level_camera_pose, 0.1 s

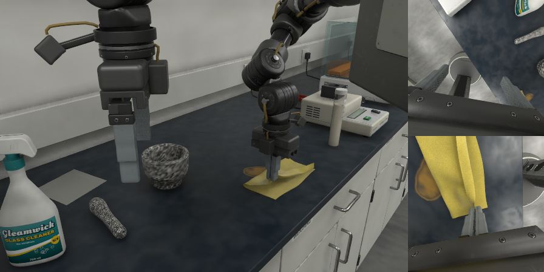R 172 438 763, 0 100 0, 72 0 -70, 2. L -90 187 395, 0 100 0, -4 0 100, 110. Camera 1293, -1 39 92, 100 1 0
R543610441500600500572500430002 L478547349500600500496500600110

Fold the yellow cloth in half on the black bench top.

R544614438500600500572500430000
